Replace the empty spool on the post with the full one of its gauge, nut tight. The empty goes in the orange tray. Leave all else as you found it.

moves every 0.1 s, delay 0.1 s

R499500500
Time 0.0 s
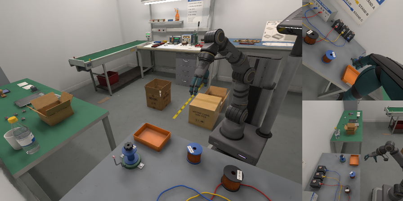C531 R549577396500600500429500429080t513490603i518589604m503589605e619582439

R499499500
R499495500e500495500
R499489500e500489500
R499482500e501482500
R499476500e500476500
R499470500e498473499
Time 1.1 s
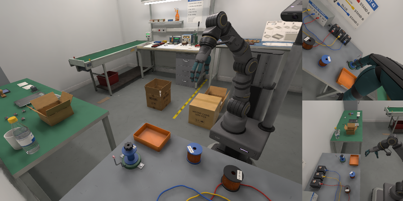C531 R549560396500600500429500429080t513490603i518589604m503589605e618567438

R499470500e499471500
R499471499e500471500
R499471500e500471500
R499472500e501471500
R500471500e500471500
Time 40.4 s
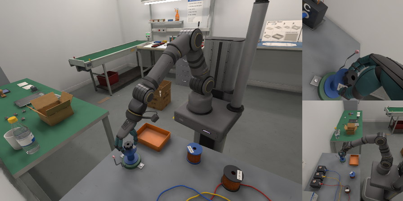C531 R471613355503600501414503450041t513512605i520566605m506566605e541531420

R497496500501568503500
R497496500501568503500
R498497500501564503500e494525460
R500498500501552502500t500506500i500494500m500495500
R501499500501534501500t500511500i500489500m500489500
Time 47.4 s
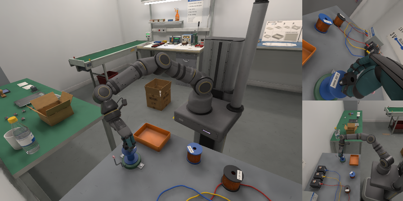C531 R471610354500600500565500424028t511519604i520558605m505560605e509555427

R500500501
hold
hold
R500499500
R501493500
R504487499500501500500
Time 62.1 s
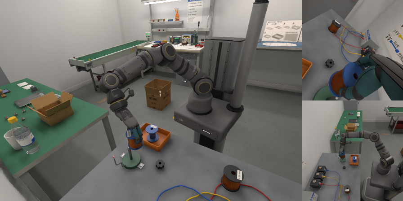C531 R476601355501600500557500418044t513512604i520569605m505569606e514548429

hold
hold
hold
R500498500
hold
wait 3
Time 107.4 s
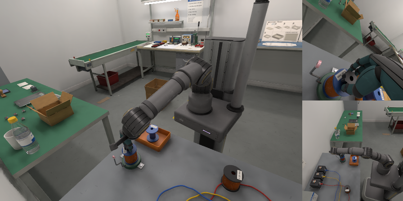C531 R471613355500600500452500588026t513520604i520559605m502559605e542553387

R499499501500521500500
R499499501501517500500
R500499501500511500500
hold
R500499501500503500500
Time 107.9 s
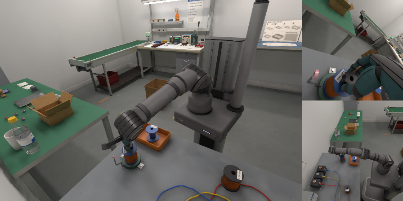C531 R471613355500600500471500596026t513520604i520559605m502559605e537559385

hold
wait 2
Rt506525491i498487496m502488495
Rt501502500i500499500m500499500
R500499501500501500500t500499500i500501500m500501500
R500497501t500499500i500502500m499501500
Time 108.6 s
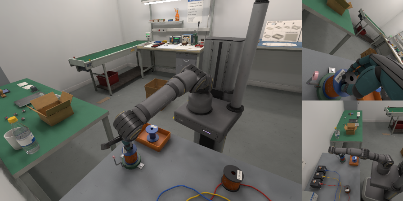C531 R471613355500600500472500596027t513519604i521559605m503559605e537559385

R500491501t501499500i499502500m499501500
R500482501500499500500
R501467503500496500500t501494499i499506500m500506500
R504455505500492500500t500488499i500512500m502512500
R513445512500483500500t500485500i500516500m503517500
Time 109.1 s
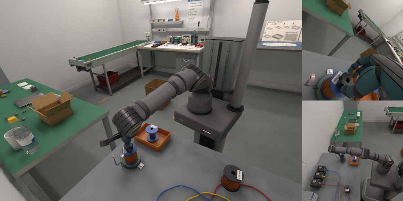C531 R471609355500600500472500596033t513516605i520563605m501562605e537558386

R523442521500474500500t500484500i500518500m503518500
R535448531500465500500t500484500i500517499m502518500
R543458539500460500500t500486499
R543473539500460499500
R539485535501462499500
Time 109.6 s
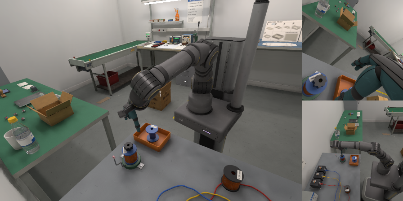C531 R480588363499600499442500581080t513493604i520588605m505587606e552537400

R529494525501469499500
R519498517501476499500
hold
R504500504501492500500
R501500501500497500500
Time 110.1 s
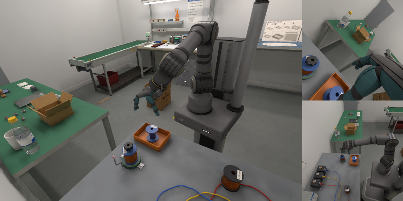C531 R491584373500600500414500551080t513489603i520589604m505589606e559525427

hold
hold
hold
hold
hold
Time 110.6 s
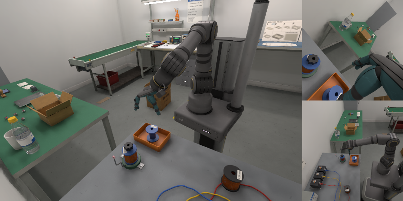C531 R492584373500600500413500549080t513489603i520589604m505589606e559525427

R498500500
hold
hold
hold
hold
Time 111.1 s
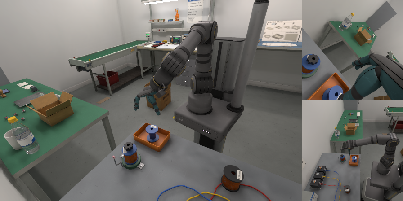C531 R491584373500600500413500549080t513489603i520589604m505589606e559525427

done
